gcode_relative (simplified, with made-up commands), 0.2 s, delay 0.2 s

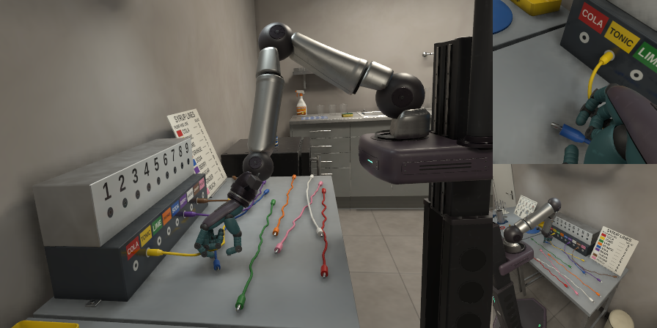R 528 181 22, -5 27 -96, 98 20 0, 15, tips 17 26 106, 17 68 108, 6 43 74, -10 40 66, -21 39 60. Base. Camera 397 965 416, 7 -97 -21, -100 -5 -7

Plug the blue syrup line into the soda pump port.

G91 G1 X0.4 Y-0.3 Z0.4 A0.0 B0.0 C0.0 S14.8
